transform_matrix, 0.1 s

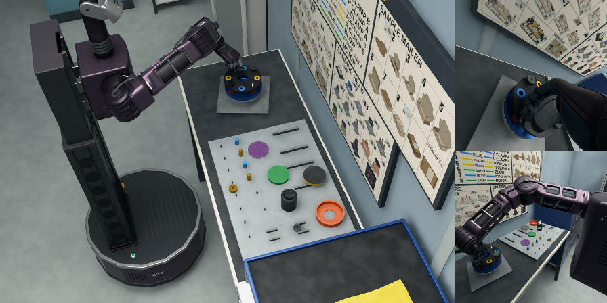R 492 132 117, 0 1 -100, 77 -64 0, 17, tips 14 23 104, 21 52 106, 6 54 105, -9 35 47, -18 35 43. Base. Camera 129 -1400 1577, 12 61 -78, 96 -28 -7
matrix: 0.638 0.770 0.000 0.492 0.770 -0.638 0.006 0.132 0.005 -0.003 -1.000 0.117; gripper: 0.017; thumb: 0.014 0.023 0.104; index: 0.021 0.052 0.106; middle: 0.006 0.054 0.105; ring: -0.009 0.035 0.047; little: -0.018 0.035 0.043
base: 0.000 0.000 0.000

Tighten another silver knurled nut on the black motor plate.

matrix: 0.677 0.736 0.000 0.491 0.736 -0.677 0.006 0.132 0.004 -0.004 -1.000 0.116; gripper: 0.002; thumb: 0.015 0.040 0.099; index: 0.018 0.042 0.102; middle: 0.005 0.046 0.102
